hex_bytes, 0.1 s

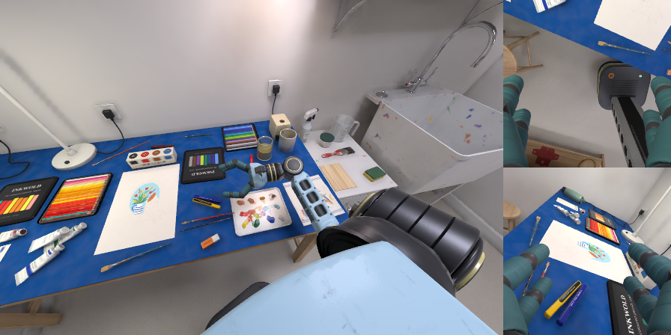R -83 446 328, -98 12 -15, -19 -45 87, 71, tips 19 -42 131, 19 45 131, -19 45 131, -19 -44 131. L -503 209 78, 0 100 0, 83 0 56, 112, tips 19 66 131, 19 -66 131, -19 -66 131, -19 66 131. Base. Head -34 49. Camera 613, 0 75 66, 100 0 0

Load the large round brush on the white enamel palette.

8027E382F87E80E7438B68008318018007D98018007D280180082B801800800800800800800000800800800800800800800800800800800800800800800800800
